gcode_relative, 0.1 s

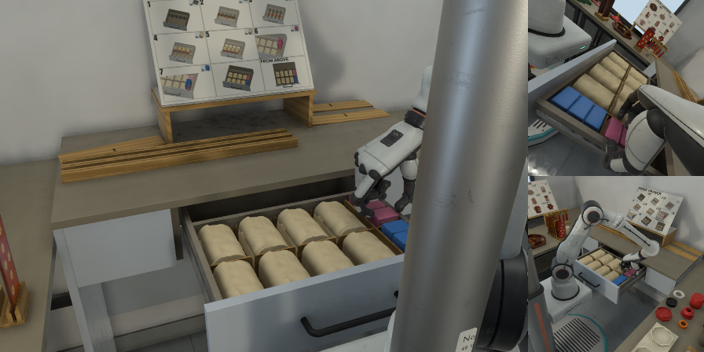R 459 -178 82, 0 -3 -100, 0 100 -3, 31, tips 23 30 159, 23 102 160, 9 62 105, -14 57 94, -30 56 85. Base. Camera -231 335 583, 85 -30 -44, -34 -94 -1

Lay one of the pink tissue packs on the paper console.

G91 G1 X0.2 Y0.4 Z-1.2 A0.0 B0.0 C0.0 S24.2
M100 (index) 0.3 -1.0 -0.1
M100 (middle) 0.0 -1.0 -1.1
M100 (little) 1.0 0.0 -1.0
